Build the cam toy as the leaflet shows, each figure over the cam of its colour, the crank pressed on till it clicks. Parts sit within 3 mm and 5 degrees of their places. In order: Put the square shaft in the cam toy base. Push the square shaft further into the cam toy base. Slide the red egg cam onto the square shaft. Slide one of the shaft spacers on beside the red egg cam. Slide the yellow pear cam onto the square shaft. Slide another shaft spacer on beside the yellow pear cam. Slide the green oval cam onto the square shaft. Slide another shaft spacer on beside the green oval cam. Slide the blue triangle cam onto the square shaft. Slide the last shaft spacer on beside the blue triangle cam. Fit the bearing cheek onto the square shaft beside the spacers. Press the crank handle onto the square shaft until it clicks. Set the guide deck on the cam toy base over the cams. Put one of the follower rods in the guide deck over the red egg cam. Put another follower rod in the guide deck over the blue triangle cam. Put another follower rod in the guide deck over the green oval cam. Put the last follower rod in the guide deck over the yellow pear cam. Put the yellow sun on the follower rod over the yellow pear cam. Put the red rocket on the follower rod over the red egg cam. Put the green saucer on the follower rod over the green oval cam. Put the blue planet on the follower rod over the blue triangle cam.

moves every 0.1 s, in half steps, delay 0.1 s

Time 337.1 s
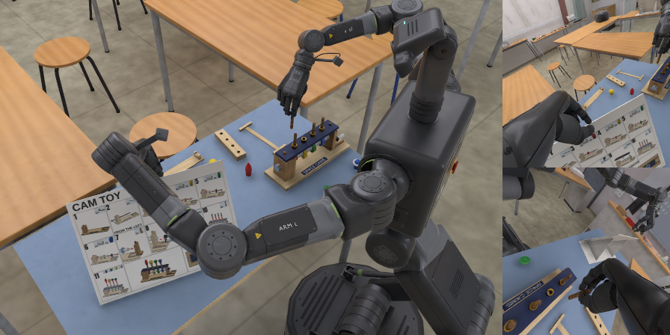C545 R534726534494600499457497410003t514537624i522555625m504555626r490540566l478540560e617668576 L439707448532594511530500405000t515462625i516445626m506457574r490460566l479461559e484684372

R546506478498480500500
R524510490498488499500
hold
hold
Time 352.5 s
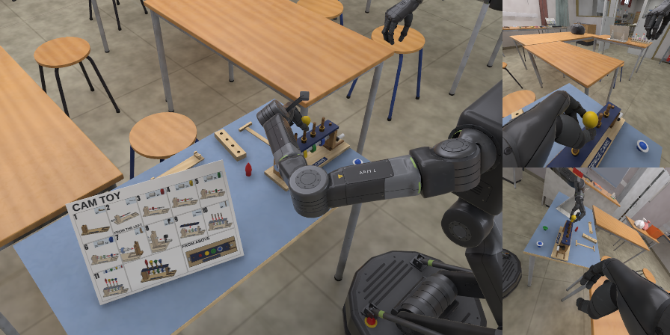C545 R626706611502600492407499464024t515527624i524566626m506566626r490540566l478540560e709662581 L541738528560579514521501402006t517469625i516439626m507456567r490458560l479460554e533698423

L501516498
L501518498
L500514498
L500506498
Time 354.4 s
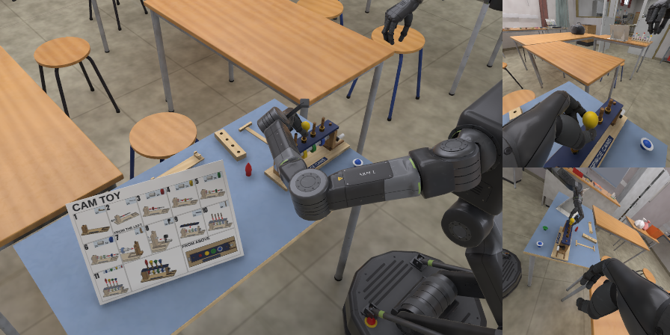C545 R626706611502600492407499464024t515527624i524566626m506566626r490540566l478540560e709662581 L540743528559579514521502402008t517470625i516438626m507456567r490458560l479460554e534701423

Lt500505500i500494500m500500501r500500501
Lt499510500i499490500m500500502r500500502l500500502
Lt499514499i499486499m499499503r500500503l500502503
Li500488499m499499503
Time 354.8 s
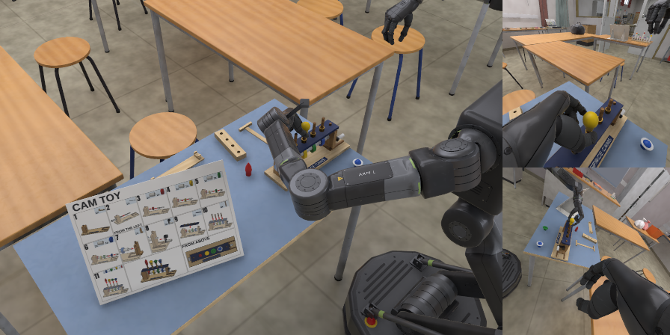C545 R626706611502600492407499464024t515527624i524566626m506566626r490540566l478540560e709662581 L540743528559579514521502402020t516478625i515429626m507456568r490458561l479460555e534701423

Lm500501505r500500502l500501502
Lt500503500i500497500m500501504r500500502l500500502
Lm500501503
hold
Lr500501501
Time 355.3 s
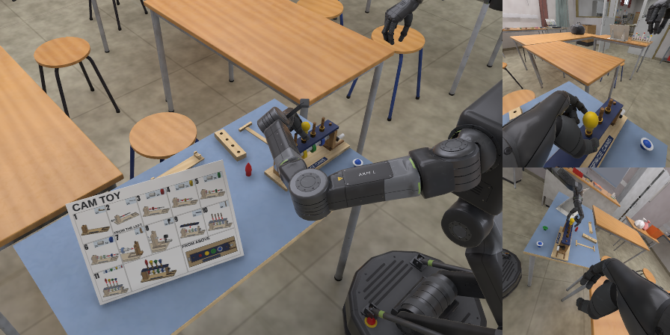C545 R626706611502600492407499464024t515527624i524566626m506566626r490540566l478540560e709662581 L541743528559579514521502402034t515487624i515419625m506456574r490459565l478462559e534701423

hold
Lr500501501l501499501
L501496498
hold
L500494498
L496492499
L483476496
L469456493
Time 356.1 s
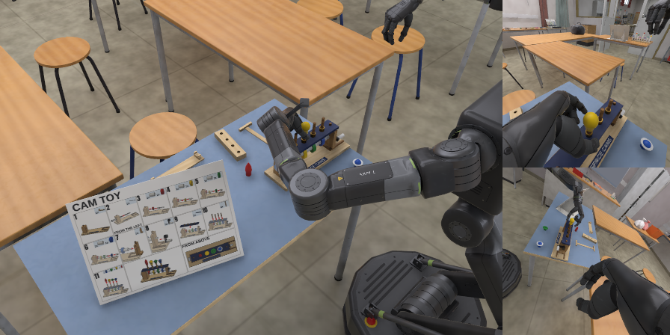C545 R626706611502600492407499464024t515527624i524566626m506566626r490540566l478540560e709662581 L540743528559579514521502402034t515487624i515419625m506456574r490460566l479461560e534701423

L460444489
L458448490498498500500
L446482497497488503500
L434520506496474507500e498492509
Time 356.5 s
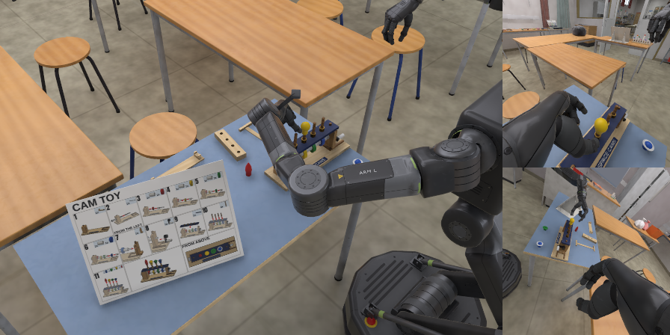C545 R626706611502600492407499464024t515527624i524566626m506566626r490540566l478540560e709662581 L532733527559579514522501402034t515487624i515419625m506456574r490460566l479461560e533697424

L426542510494466508500e500494506
L424544511494464510500
L427548506494464510500
L431550503494464510500
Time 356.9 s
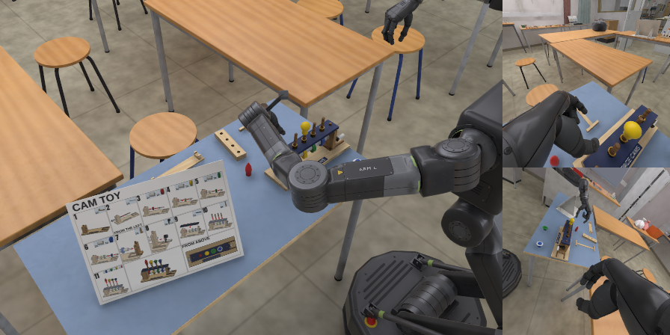C545 R626706611503600492407499464024t515527624i524566626m506566626r490540566l478540560e709662581 L517740529551583523542499409034t515487624i515419625m506456574r490460566l479461560e533696425

L438552493494464510500
L447552485494464510500
L455556468492464510500
L463558458492464510500
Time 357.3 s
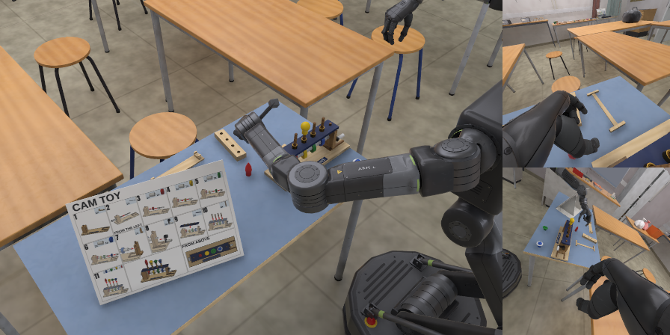C545 R626706611502600492407499464024t515527624i524566626m506566626r490540566l478540560e709662581 L504751528539587531564498423034t515487624i515419625m506456574r490460566l479461560e533697426

L467560444494464510500
L473558443496466507500
L484536461497478505500
L496514484499490502500
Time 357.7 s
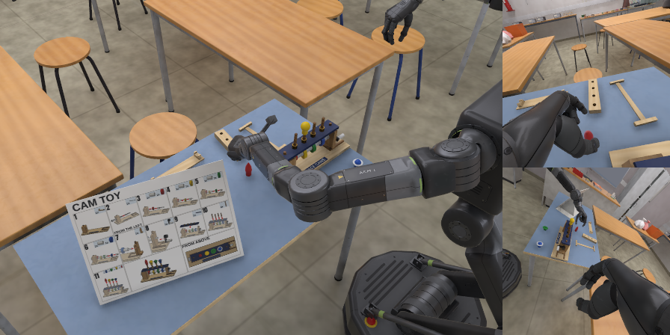C545 R626706611502600492407499464024t515527624i524566626m506566626r490540566l478540560e709662581 L496764519525590535581500441034t515487624i515419625m506456574r490460566l479461560e533698419

hold
L502498500
hold
L502508500t500499500
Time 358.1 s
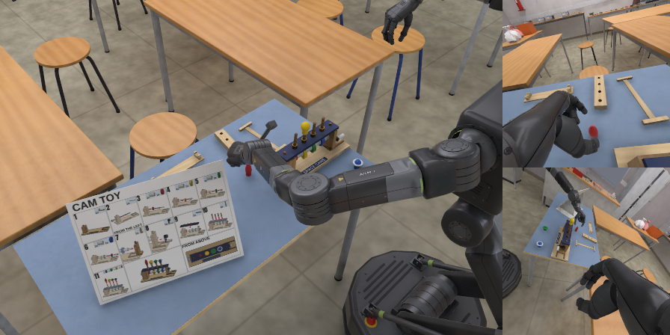C545 R626706611503600492407499464024t515527624i524566626m506566626r490540566l478540560e709662581 L495766517523591535583500445034t515487624i515419625m506456574r490460566l479461560e534698418

L502534501498500500500t500489499i501510499m500500499r500500499l500500499e500508516
L505554503t500498500i500502500m500500501r500500501l500501500
L502558501t500492499i500508499m500501500r500501500
L502552500t500502501i500498501m500500501r500500501
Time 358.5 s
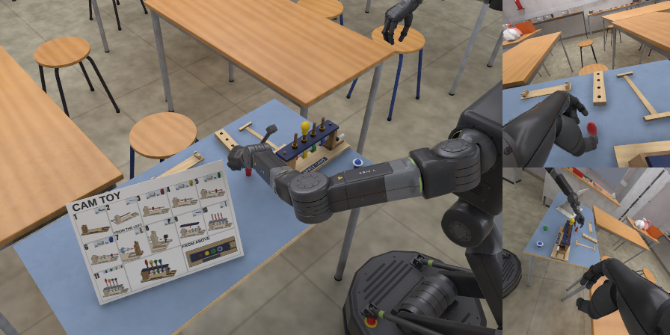C545 R626706611503600492407499464024t515527624i524566626m506566626r490540566l478540560e709662581 L495772517523591534583500445025t515481624i515425625m506456574r490460565l479461559e534700420

L500540498i500499500
L501526498l500499500
L500510498
hold
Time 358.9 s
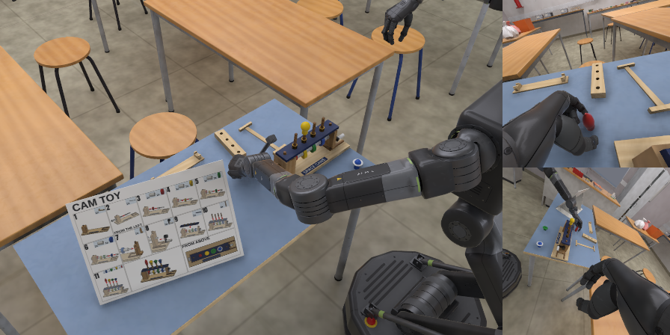C545 R626706611502600492407499464024t515527624i524566626m506566626r490540566l478540560e709662581 L495781517523591534583500445028t515483625i515424625m506456574r490460566l479461560e535705423

L502500500
hold
Lt499496499i500501500
Lt500491499i500507500
Lt500487500i500511501
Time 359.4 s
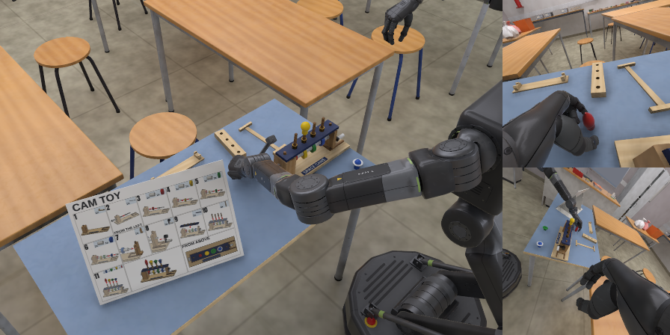C545 R626706611502600492407499464024t515527624i524566626m506566626r490540566l478540560e709662581 L495782517523591534583500445027t516482624i515424625m506456574r490460566l479461560e535705423

L502500500t499489500i500511500
Lt499490500i500512500
Lt500498499i500506498r500500499
Lt500493498i501508498m500500497r500500497l500500498
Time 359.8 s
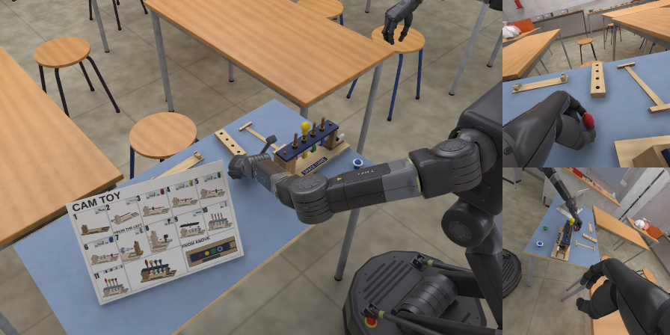C545 R626706611502600492407499464024t515527624i524566626m506566626r490540566l478540560e709662581 L495782517523591534583500445008t516470625i515438626m506456574r490460566l479461560e535705423

Lt500490497i501510497l501500497
Lt500491498i501507498m500500497r500500497
Lt500491498i501507498m500500497r500500497l501499497
Lm500500497r500500497
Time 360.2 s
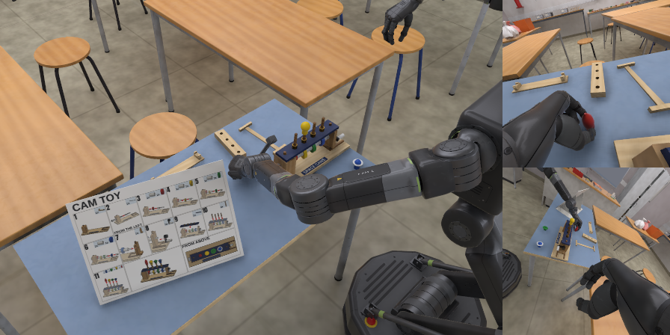C545 R626706611502600492407499464024t515527624i524566626m506566626r490540566l478540560e709662581 L496782517523591534583500445006t516469624i516440625m506456571r490460563l479461557e535705423

Lm500500497r500500497l500500498
L500492500i501508498m500500497r500500497l500500498
L500478500
L500464500t500492498i501507498m500500497r500499497l500499498
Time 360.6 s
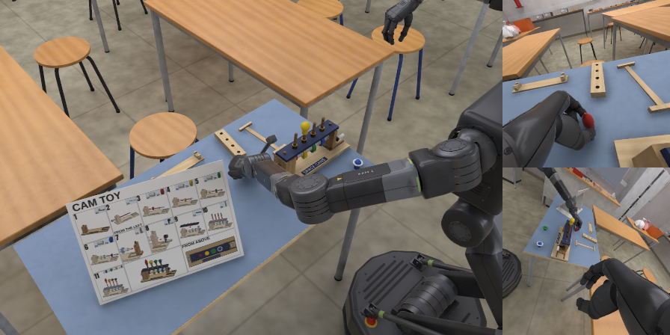C545 R626706611503600492407499464024t515527624i524566626m506566626r490540566l478540560e709662581 L496781517523591534583500445006t516469624i516439625m506456568r490460559l479460554e535705423

L501460498t500495499i501504499m500500497l500499498
L503466497t500497499i501503499m500500498r499498500l500499499
Li500503499m500500501l500500501
Lr500500502
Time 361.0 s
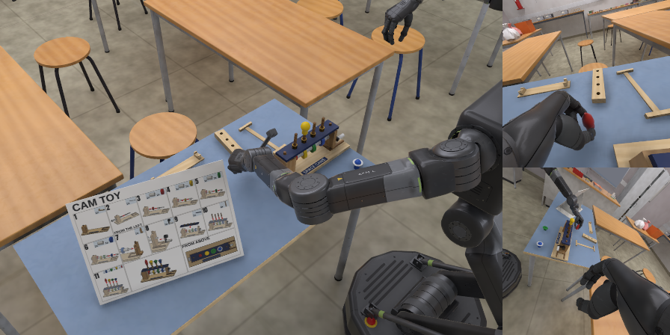C545 R626706611502600492407499464024t515527624i524566626m506566626r490540566l478540560e709662581 L496774517523591534583500445006t516469624i516439625m507456565r490458558l478459552e534702421

Lt500496499m500500502l501501502
hold
L502494501
L513466517500508500500
L523432535500518500500e493472514
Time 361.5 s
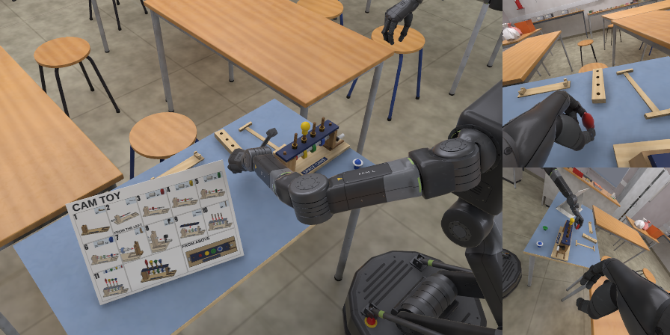C545 R626706611503600492407499464024t515527624i524566626m506566626r490540566l478540560e709662581 L496774517523591534583500445006t515469624i515439625m507456567r490459559l479460554e534702421

L532410544500524500500e491462515
L537410540500524500500
L549418529500524500500
L558420518500524500500
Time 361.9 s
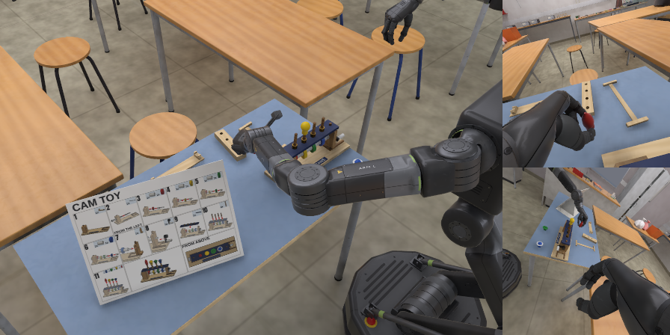C545 R626706611503600492407499464024t515527624i524566626m506566626r490540566l478540560e709662581 L501759525527591530575500433006t515469624i515439625m507456567r490459559l479460554e532695423

L567424504500524500500m500500501r500500501
L572428492501524498500t501495499i501505499
L576432483501524498500t501494499i501506499m500500499r500499499l500500499
L579432476500524500500t500493498i501507498m500500498l500499498
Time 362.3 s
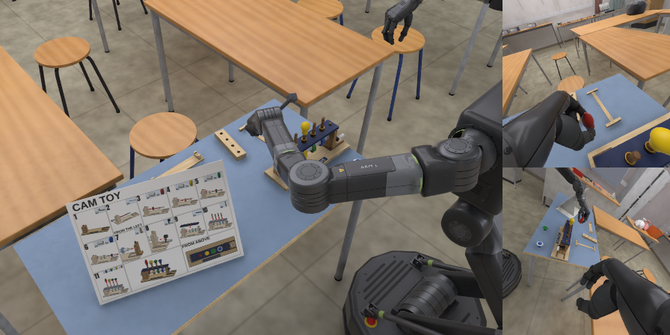C545 R626706611502600492407499464024t515527624i524566626m506566626r490540566l478540560e709662581 L515743527532591526562500422006t516469624i515439625m507456567r490459560l479460554e532690420

L582432473500526500500t500492498i501508497m500500497r499499497e502472467
L579438476500524498500t500491498i501509497l500499498
L551482483500516498500m500499498r500499498
L521528493
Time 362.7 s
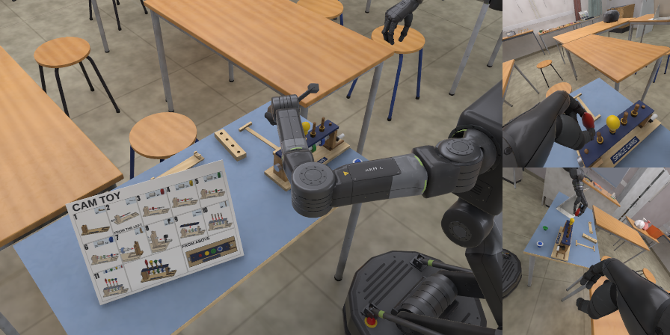C545 R626706611502600492407499464024t515527624i524566626m506566626r490540566l478540560e709662581 L531730522536591520548500412006t515468624i516439625m507456565r490458558l479459552e532685413

L503538497t501493498i501507498m500499499r500499499
Lt501496499i501504499
L500500500t500497499i500503499m500501502r500501501l500501501
Lm500501503r500501502l500501502
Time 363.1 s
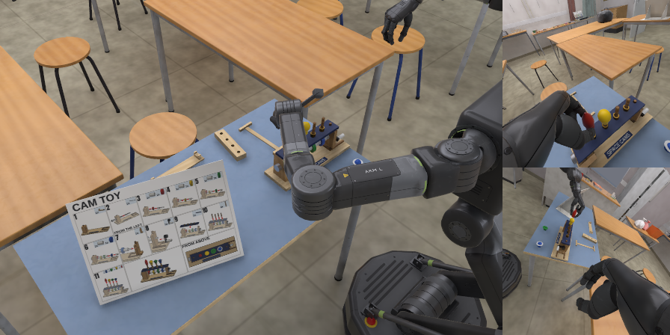C545 R626706611503600492407500464024t515527624i524566626m506566626r490540566l478540560e709662581 L533735521537591519545500411006t516468624i516439625m507455563r490457556l478458551e533687413

Lr500501503
L500502498m500500502l501500502
L497510497498500500500
L495514497
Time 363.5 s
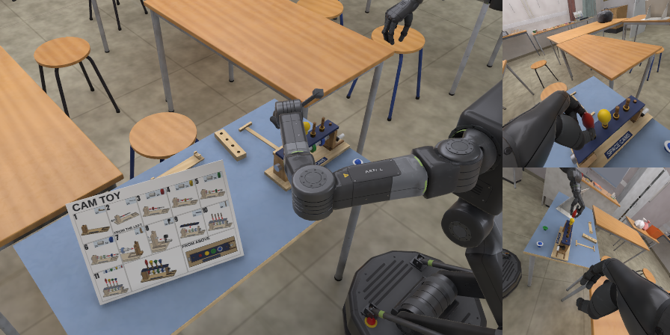C545 R626706611502600492407499464024t515527624i524566626m506566626r490540566l478540560e709662581 L533735521537591519545500411006t515468624i515438625m507456566r490458559l478459554e533687413

L497516497499500502500
L500516498
L500516500
L500514500
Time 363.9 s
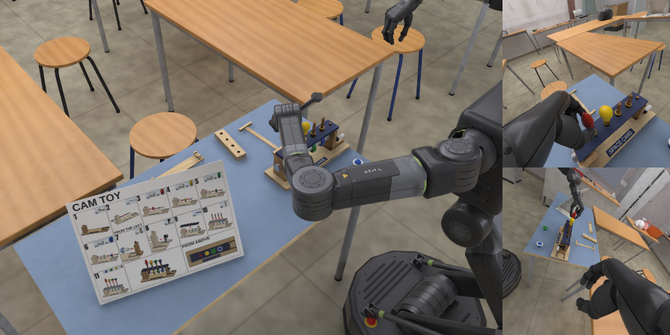C545 R626706611503600492407499464024t515527624i524566626m506566626r490540566l478540560e709662581 L533739521536592517545499411006t515468624i515438625m507456567r490458560l479459554e533688413

hold
hold
hold
Lt500497499m500500501
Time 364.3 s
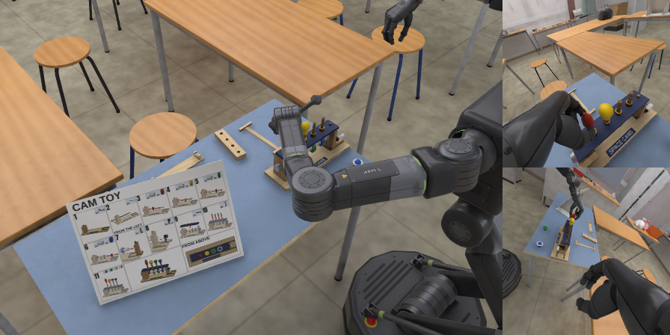C545 R626706611502600492407499464024t515527624i524566626m506566626r490540566l478540560e709662581 L533741521536592518545499411006t515469624i515438625m507456567r490458560l479459554e533689414

Lt500499500i500501500
Lt500501500i500499500m500500499
Lt500501500i500499500m500500499
Lt500502500i500498500
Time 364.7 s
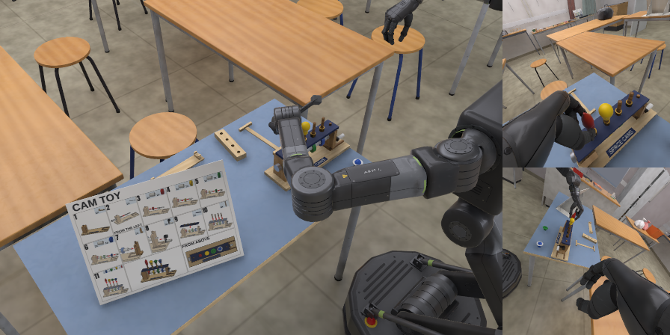C545 R626706611502600492407499464024t515527624i524566626m506566626r490540566l478540560e709662581 L533741521536592518545499411008t515470624i515437625m507456567r490458560l479459554e533689413

Lt500502500i500497500
Lt500505500i500495500m500500501
Lt500510500i500490500m500500502r500501503l500501502
Lt500511500i500489500m499499504r500501504l500502503
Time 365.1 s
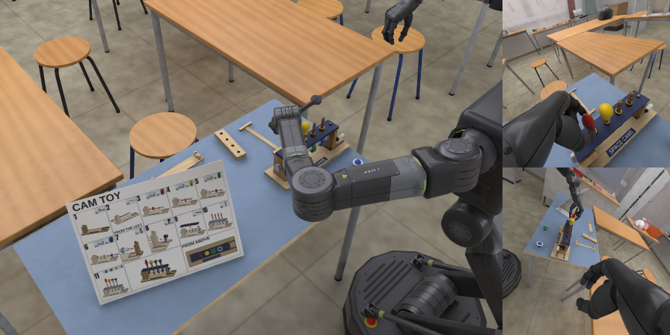C545 R626706611502600492407499464024t515527624i524566626m506566626r490540566l478540560e709662581 L532741521536592518545499411014t515473624i515433625m507456567r490458560l479459554e533689413

Lm499500505r500501504
Lm500501505r500501503l500501502
Lr500500502l500500502
Lm500500502r500500502
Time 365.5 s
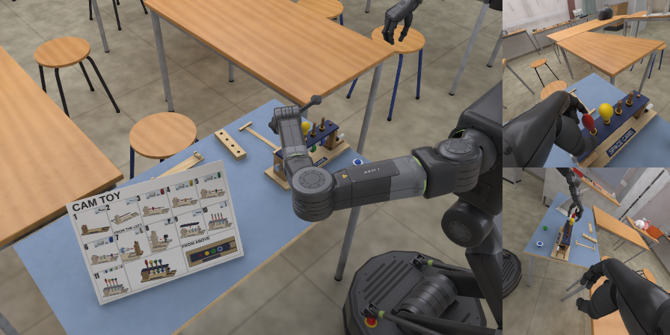C545 R626706611502600492407499464024t515527624i524566626m506566626r490540566l478540560e709662581 L532741521536592518545499411028t515483624i515423625m507457573r490460565l478461558e533689413

hold
Ll501500501
L497494497
L495488495
L481470488
L467452482
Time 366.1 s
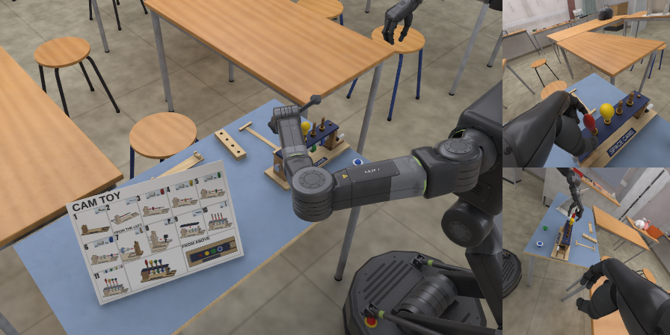C545 R626706611502600492407499464024t515527624i524566626m506566626r490540566l478540560e709662581 L532740521536592518545499411028t515483624i515423625m506456574r490460566l479461560e533689413

L457440478
L461440475
L490458451501510496500e506484467
L529480425500522492500e515490438
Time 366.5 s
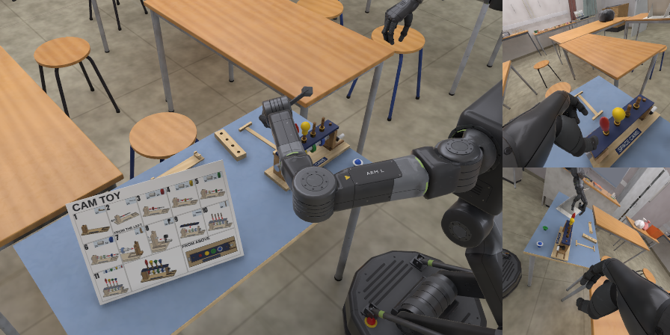C545 R626706611502600492407499464024t515527624i524566626m506566626r490540566l478540560e709662581 L524729516536592518545499411028t515483624i515423625m506456574r490460566l479461560e533686410

L551496409501530489500e521496429
L558504409501532487500
L558516426501532487500
L558532444499532488500
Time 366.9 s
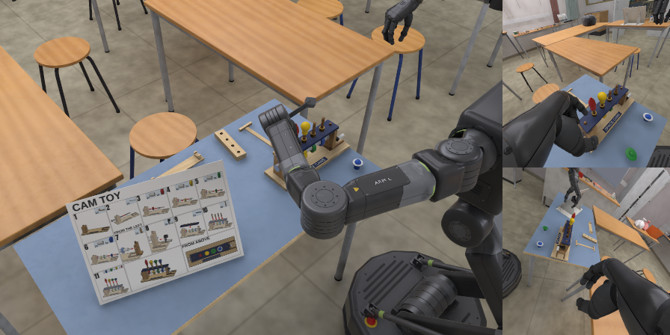C545 R626706610502600492407499464024t515527624i524566626m506566626r490540566l478540560e709662581 L532727499545589511528498404028t515483624i515423625m506456574r490460566l479461560e537684397

L555550466501532487500
L553566481501532487500
L551582498501532487500
L550596510500532490500
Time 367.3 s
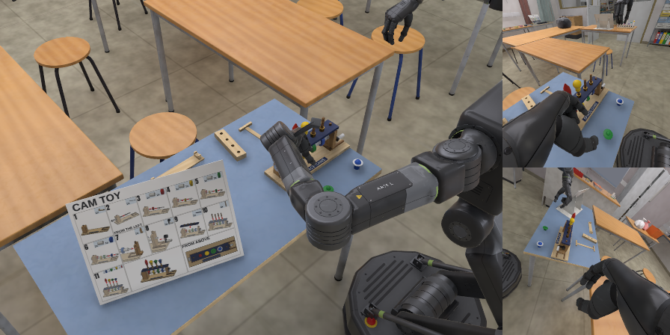C545 R626706610503600492407499464024t515527624i524566626m506566626r490540566l478540560e709662581 L543737491553585500506497400028t515483624i515423625m506456574r490460566l479461560e538688394

L549602516500530490500e486546559
L549600516501530489500e489550565
L550598518501530489500e494556567
L549596521501530489500e500562572
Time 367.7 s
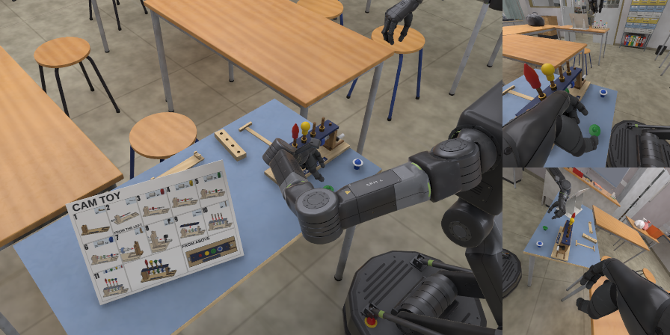C545 R626706611503600492407499464024t515527624i524566626m506566626r490540566l478540560e709662581 L553758493559580488483498402028t515483624i515423625m506456574r490460566l479461560e536697405

L534566514500520494500
L516526504
hold
hold
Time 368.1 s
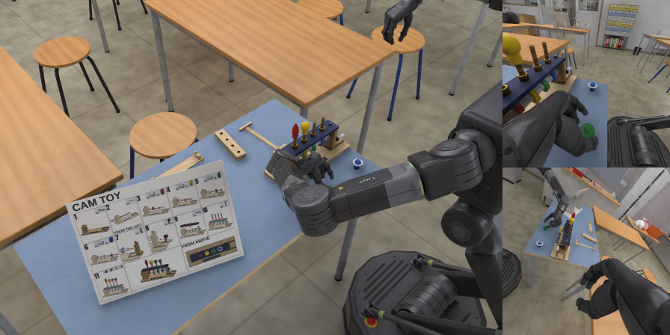C545 R626706611503600492407499464024t515527624i524566626m506566626r490540566l478540560e709662581 L560772496560577479468499405028t515483624i515423625m506456574r490460566l479461560e536706415

hold
L496526501
L492550500
L496552499
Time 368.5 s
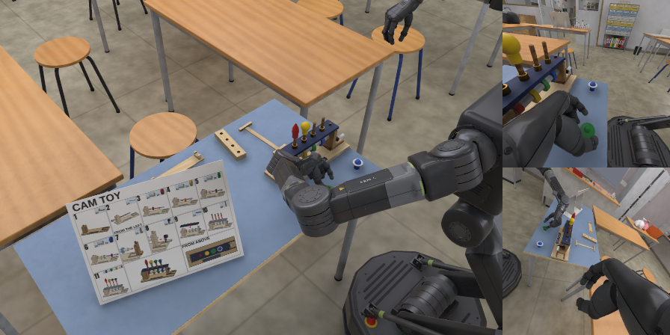C545 R626706611502600492407499464024t515527624i524566626m506566626r490540566l478540560e709662581 L560773496560577480469499405028t515483624i515423625m506456574r490460566l479461560e536707416

L500536498
L501520498
hold
hold
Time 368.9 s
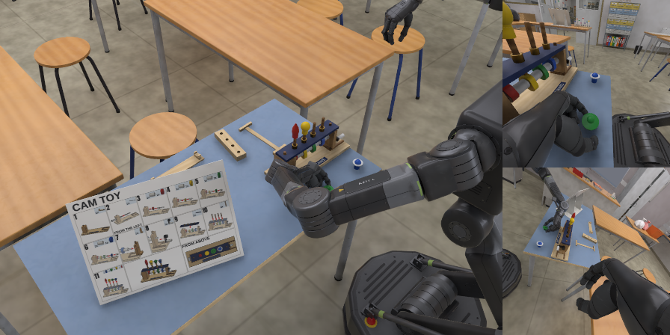C545 R626706611503600492407499464024t515527624i524566626m506566626r490540566l478540560e709662581 L559782496560577480469499405028t515483624i515423625m506456574r490460566l479461560e538711418

hold
Lt499497500i499502500
L502498500t499492500i499508500
Lt500488500i500512500
L502500500t500489500i501512500
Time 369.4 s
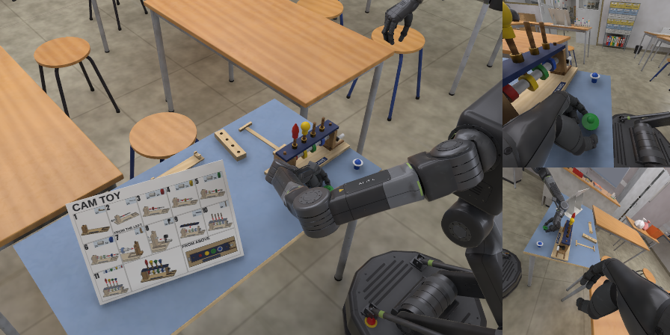C545 R626706611502600492407499464024t515527624i524566626m506566626r490540566l478540560e709662581 L559782496560577480469499405022t515479624i515427626m506456574r490460566l479461560e538711418

Lt500490500i501511500
Lt499497500i500505500
Lt499497500i500504500
Lt499498499i500504499
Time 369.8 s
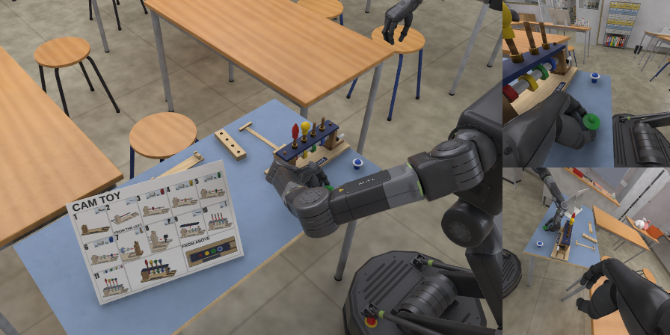C545 R626706611502600492407499464024t515527624i524566626m506566626r490540566l478540560e709662581 L560782496560577480469499405008t516470625i516437626m506456574r490460566l479461560e538711419

Lt500494498i501508497m500500498r500500497l500499498
L500492498t500491497i501511496m500500497l500500497
L500476498t500492498i501508498m500500497r500500497l501500497
L500464498t500494498i501504499m500500497r500500497l501500497
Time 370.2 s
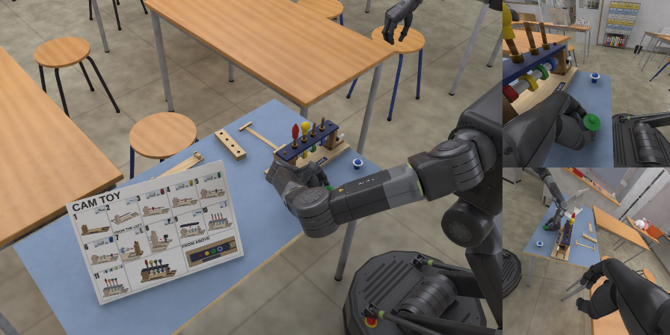C545 R626706611503600492407499464024t515527624i524566626m506566626r490540566l478540560e709662581 L559781496560577479469499405007t516470624i516440625m506456572r490460564l479461557e538711418

L501462498t500495499i500503499m500500497r500500497
L501470496m500500497l500499498e495482495
L500482498t500496499r500499498
hold
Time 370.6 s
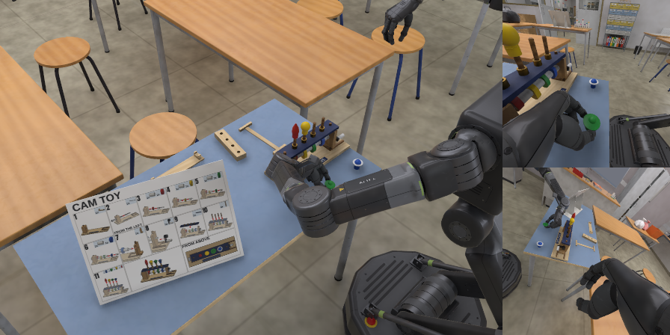C545 R626706611502600492407499464024t515527624i524566626m506566626r490540566l478540560e709662581 L559774496560577480469499405007t516470624i515439625m506456569r490460561l479460554e537708416

hold
hold
L501456496499512496500
L502414491499524494500
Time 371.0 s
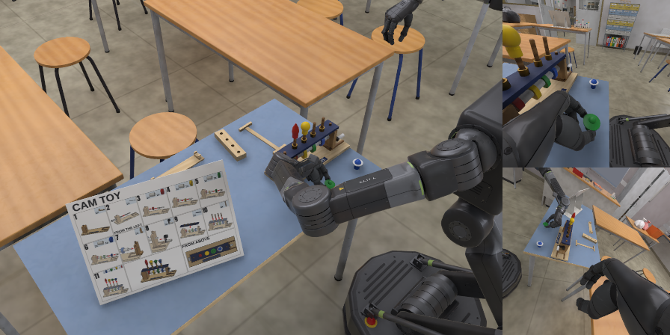C545 R626706611503600492407499464024t515527624i524566626m506566626r490540566l478540560e709662581 L559774496560577479468499405007t516470624i515439625m506456568r490459560l479460554e536707416

L502392491499528494500t500495499
L504392491496528493500t501494499i501506499m500500499e486460518
L502390491496528493500t501493498m500500498r499499499l500499499
L501392489494528493500t500492498i501508498m500500497r499499498
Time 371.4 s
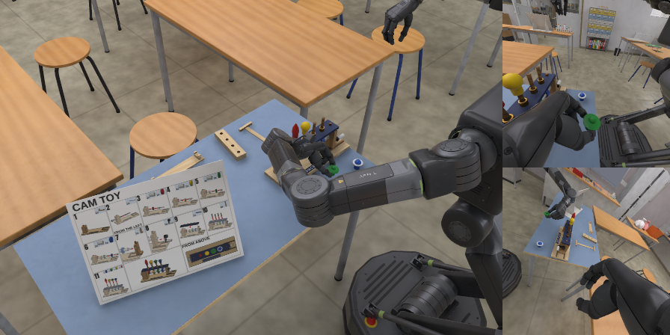C545 R626706611503600492407499464024t515527624i524566626m506566626r490540566l478540560e709662581 L559752494558574466450500413007t516470624i516439625m506456568r490459560l479460554e534701418

L501390489496530493500t500491497i501509497m500500497l500499498
L504390491496530493500t500490498i501510497m500500497r500499498e492464533
L505390495496528493500r500499498e493460537
L505400495497526495500m500499499r500499498l500500499
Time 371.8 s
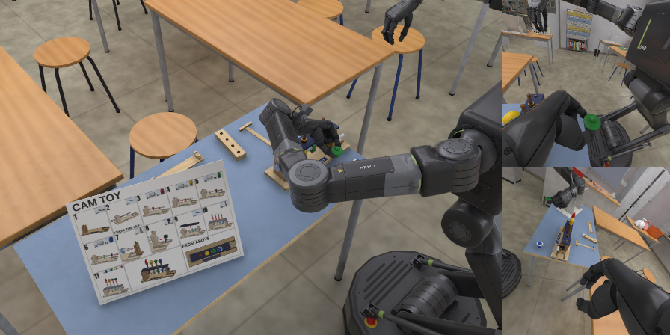C545 R626706611503600492407499464024t515527624i524566626m506566626r490540566l478540560e709662581 L559729492553570453433500426006t515469624i516440625m507456564r490458557l479459552e532693423

L503434497497518497500t501490497m500499499
L501474498
Lt501492498i501508498
Lt501496499i501505499m500501501
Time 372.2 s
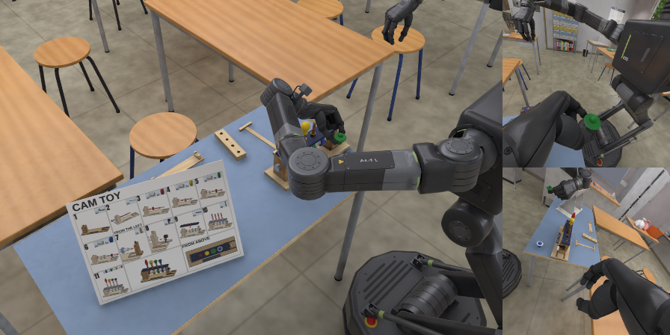C545 R626706611502600492407499464024t515527624i524566626m506566626r490540566l478540560e709662581 L560718491549568446426500433007t515469624i515440626m507455563r490457556l478459551e531689428

Lt501497499i501504499m500501502r500501502l501500501
Lm500501503r500501503l501501502 B500501497
Lt500496499m500500503l501501503 B501506490
B502512479
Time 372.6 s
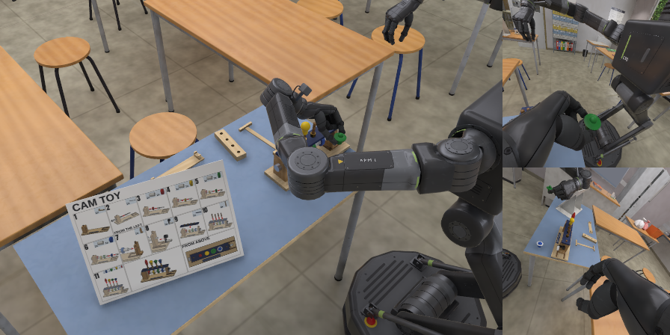C545 R627706611502600492406499465024t515527624i524566626m506566626r490540566l478540560e709662581 L560718492549568446426500433007t516470624i516439626m507456565r490458558l479459553e531689429

B503518467
B504524457
B505530448
B506534440
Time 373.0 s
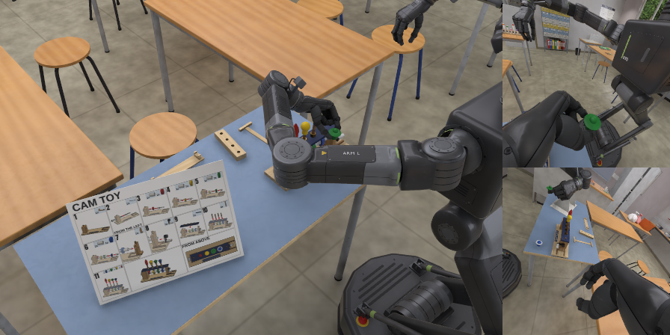C545 R636706609501600492403499475024t515527624i524566626m506566626r490540566l478540560e713662572 L556718498543568441419500442007t516470624i516439626m507456567r490458559l479460554e522689437

B507537434
B508539429
B509542425
B509543423
